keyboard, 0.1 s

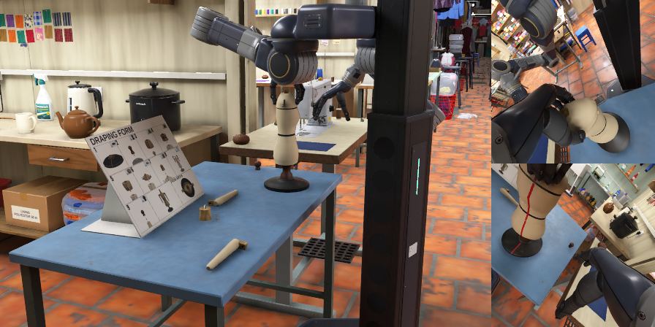R 316 299 1909, 0 100 0, -97 0 24, 96, tips 15 -12 123, 21 106 124, 4 106 125, -13 106 122, -28 105 102. L 134 216 1760, 2 100 -1, -98 2 19, 59, tips 14 -11 124, 21 -85 126, 4 -85 125, -13 -81 121, -28 -82 109. Base. Camera 520, 0 24 97, 100 1 0

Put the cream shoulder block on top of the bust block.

L> f2 x15
